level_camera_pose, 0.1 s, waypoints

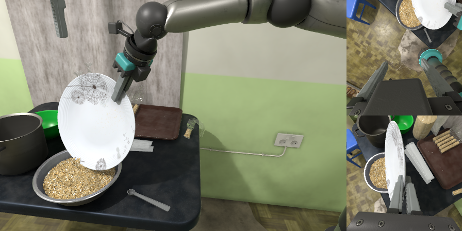R -135 230 535, -43 85 31, 62 2 79, 6. L -188 41 290, 0 100 0, 77 0 64, 80. Camera 510, 2 47 88, 100 -5 0
R466558384457585531562502579006 L453510323500600500577500564080

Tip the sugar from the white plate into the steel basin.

R466557384456584531560502580000 L453510322
